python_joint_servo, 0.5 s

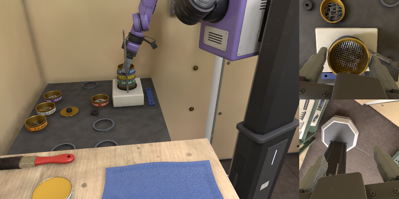R joints 154 31 56 136 -23 -74 77, 290 -80 1126, 0 0 -100, 34 -94 0, 94. L joints 142 -13 -9 130 -23 -4 85, 410 333 943, 18 29 -94, 85 -53 0, 86. Torso joints 826. Base. Camera -528 729 1339, 76 -42 -49, -48 -88 -1
right.servo_j([2.694, 0.538, 0.976, 2.376, -0.409, -1.284, 1.343])
right.gripper.move(0.094)
left.servo_j([2.475, -0.225, -0.163, 2.265, -0.408, -0.064, 1.488])
left.gripper.move(0.086)
torso.move(0.826)
base.move(0.000, 0.000, 0.000)

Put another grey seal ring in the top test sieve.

left.servo_j([2.597, -0.216, -0.066, 2.273, -0.316, -0.230, 1.557])
